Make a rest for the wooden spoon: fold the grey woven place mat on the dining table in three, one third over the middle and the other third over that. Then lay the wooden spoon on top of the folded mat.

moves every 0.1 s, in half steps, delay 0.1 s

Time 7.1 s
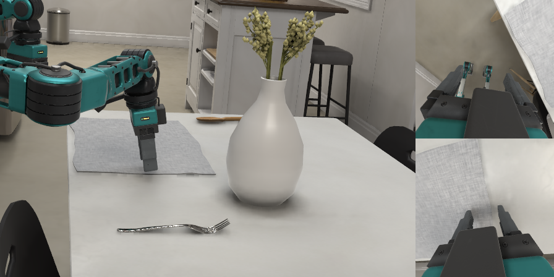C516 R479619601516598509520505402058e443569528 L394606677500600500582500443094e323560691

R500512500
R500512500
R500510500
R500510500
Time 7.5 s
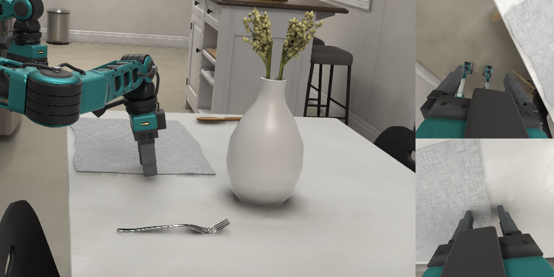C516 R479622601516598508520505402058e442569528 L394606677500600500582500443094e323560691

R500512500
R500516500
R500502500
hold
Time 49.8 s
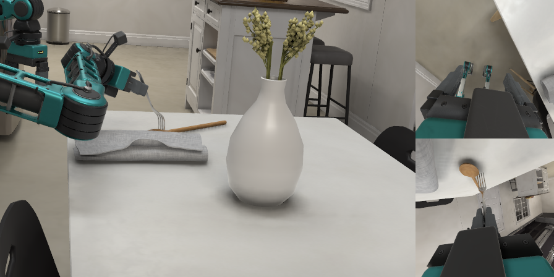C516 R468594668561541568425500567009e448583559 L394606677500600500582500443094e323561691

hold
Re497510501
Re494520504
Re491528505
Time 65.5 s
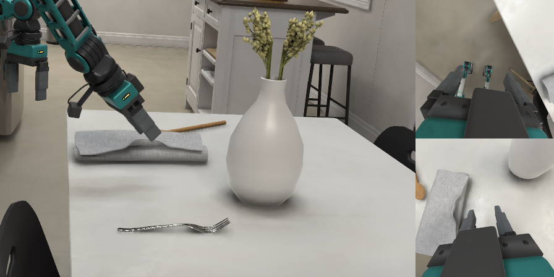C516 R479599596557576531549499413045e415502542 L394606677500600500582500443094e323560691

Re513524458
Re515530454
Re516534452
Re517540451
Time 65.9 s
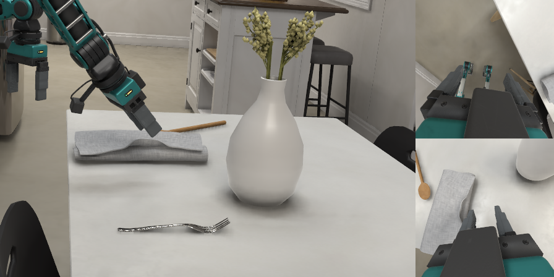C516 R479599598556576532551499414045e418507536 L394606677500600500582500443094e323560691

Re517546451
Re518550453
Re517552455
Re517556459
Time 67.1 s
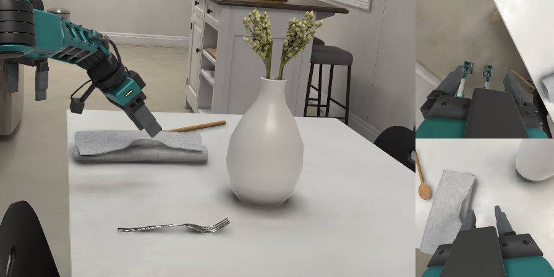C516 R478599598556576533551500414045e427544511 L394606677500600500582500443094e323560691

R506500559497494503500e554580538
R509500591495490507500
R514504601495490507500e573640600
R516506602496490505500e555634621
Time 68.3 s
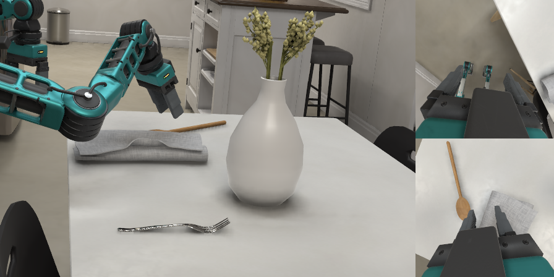C516 R488603657538586534567499426045e446585578 L394606677500600500582500443094e323560691

R519516595498492504500
R519524588499494502500
R518534577499496502500
R516538561500498500500
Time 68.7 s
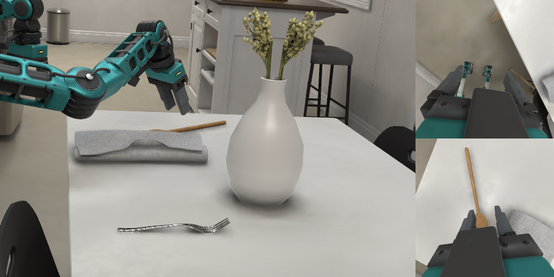C516 R491607678532588534572500430045e439579599 L394606677500600500582500443094e323560691

R512532538
R507520518
R506510507
hold
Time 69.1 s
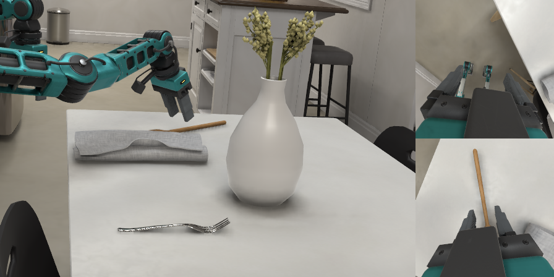C516 R493613685532589534572500431045e436576605 L394606677500600500582500443094e323561691

hold
R503500499500500500500
hold
R500502500
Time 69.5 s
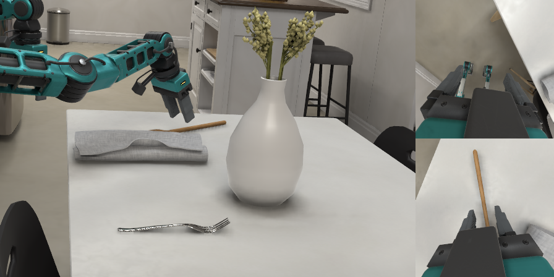C516 R493613685533588534572500431045e435576606 L394606677500600500582500443094e323561691

R499510502
R501522503500498500500
R501532503
R501534503
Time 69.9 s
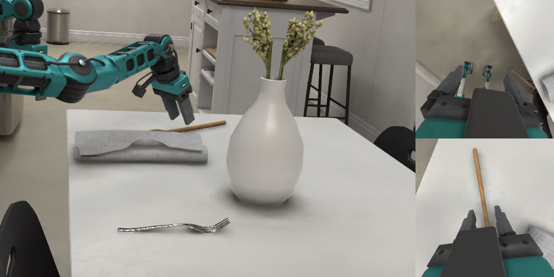C516 R493616685532588534573500431045e435577606 L394606677500600500582500443094e323561691

R500528500
R500520500
hold
hold
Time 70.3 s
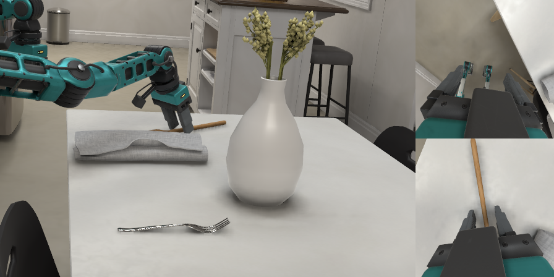C516 R493622686532588534573500432045e434580606 L394606677500600500582500443094e323561691

hold
R498500499500500500487
R497500501500500500473
hold
R500500500
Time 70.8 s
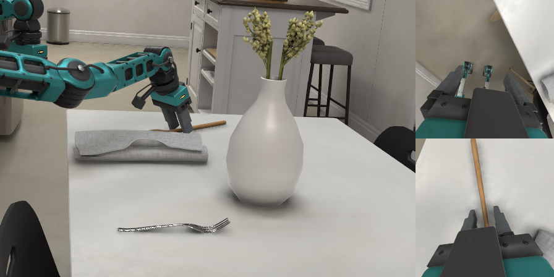C516 R493622686532588534573500432036e434580606 L394606677500600500582500443094e323561691

hold
hold
R500500500500500500489
hold
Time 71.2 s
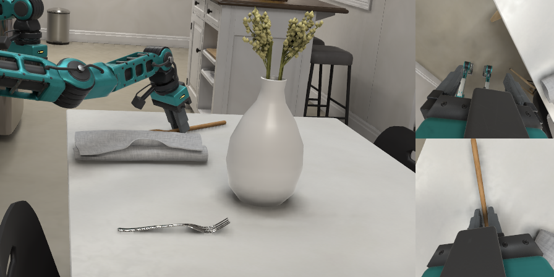C516 R493622686532588534573500432018e434580606 L394606677500600500582500443094e323561691

hold
R500502500
R500502500500500500495
R500502500500500500495
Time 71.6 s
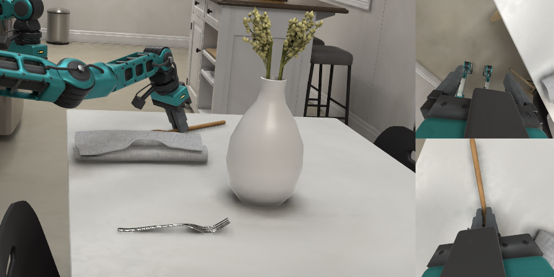C516 R493622686532588534573500432010e434580606 L394606677500600500582500443094e323561691

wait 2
R500500500
R499490497
R497474492
R495452487
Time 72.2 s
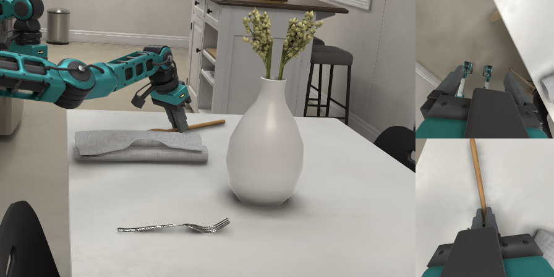C516 R493621685532588534573500432010e435580606 L395606677500600500582500443094e323561691

R491436481500502500500
R482432464500508500500e529494456
R473440445500516500500
R466462427499522502500
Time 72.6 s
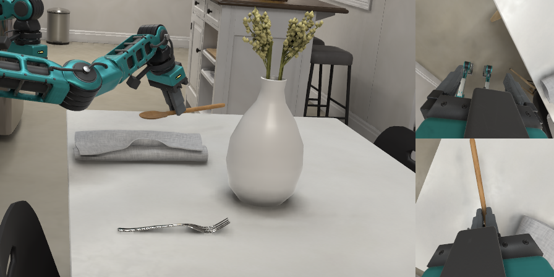C516 R490607679534588533570500428010e439579599 L394606677500600500582500443094e323561691

R460484416499528502500
R456496410499532502500
R455500407499532502500
R455504407499532502500
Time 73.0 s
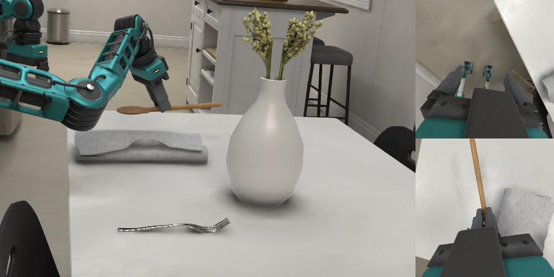C516 R479603658541588524550500414010e445586579 L394606677500600500582500443094e323561691

R455506407499534502500
R456508410499532502500e506506435
R459516418499530502500e509490432
R469532435499524502500e504494443
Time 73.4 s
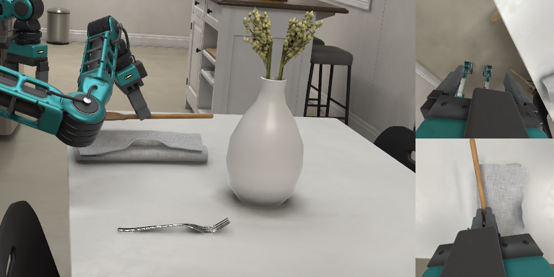C516 R471604641545588515531501405010e446589568 L394606677500600500582500443094e323560691

R478546454499516502500
R487550475499508502500
R494546489499504502500
R497538497
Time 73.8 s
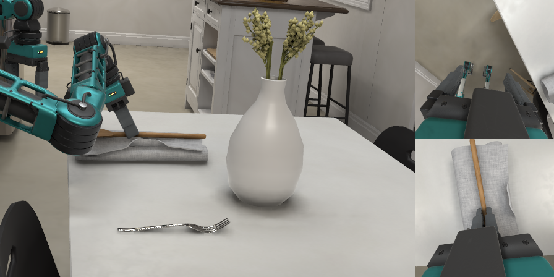C516 R466615632546588510521500402010e446590557 L394606677500600500582500443094e323561691

R499528497
R500516500
hold
hold
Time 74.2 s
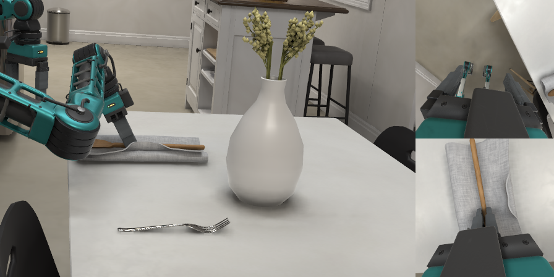C516 R466619632546588510521500402010e445591556 L394606677500600500582500443094e323561691

hold
R500500500500500500520
hold
hold
hold
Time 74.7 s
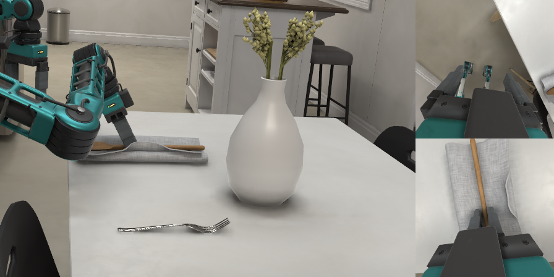C516 R466619632546588510521500402024e445591556 L394606677500600500582500443094e323561691

hold
hold
R500494500
R500484500
R500468500
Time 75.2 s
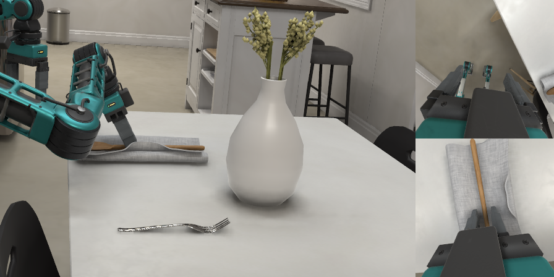C516 R466618632546588510521500402030e446591556 L394606677500600500582500443094e323561691

R500448500e508478512
R497432501500500500509e513460514
R497424501e516448513
R496418500500500500526e515438515
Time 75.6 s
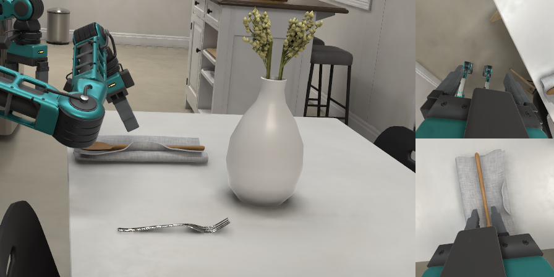C516 R466606632546588510521500402030e447586558 L394606677500600500582500443094e323560691

R493412501e513434514
R491414501500500500529e510436513
R491422501e506440511
R493438501500500500516e503454514
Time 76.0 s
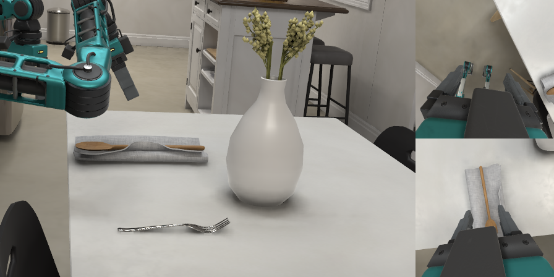C516 R464587632546588510521500402063e450572561 L394606677500600500582500443094e323561691

R496460500e501468507
R498480499e501480503
Re500490500
hold
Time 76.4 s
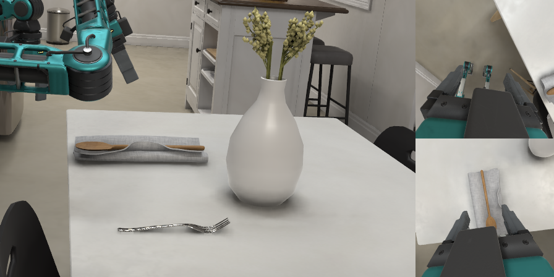C516 R463579632546588510521500402075e451565562 L394606677500600500582500443094e323561691

hold
R500500500
hold
hold
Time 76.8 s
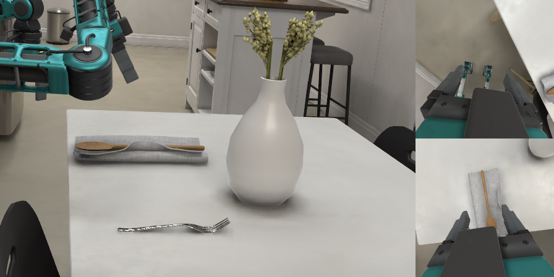C516 R463579632546588510521500402075e451564562 L394606677500600500582500443094e323560691

hold
hold
hold
hold
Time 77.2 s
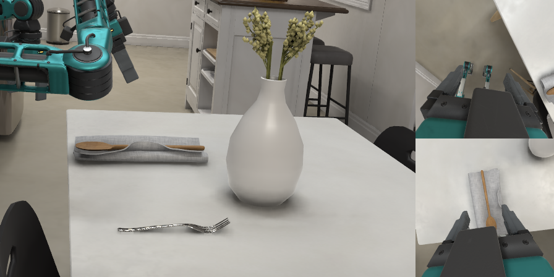C516 R463579632546588510521500402075e451564562 L394606677500600500582500443094e323560691

done
